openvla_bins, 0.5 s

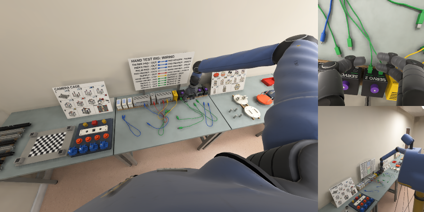R 291 -61 1051, 0 61 79, -96 23 -18, 25, tips 0 -25 159, 15 23 160, -15 23 160. Base. Head -12 52. Camera 874, 0 -61 -79

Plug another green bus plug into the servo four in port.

192 152 140 129 113 111 42 128 128 128 128 128 128 128 128 128 128 128 128 128 128
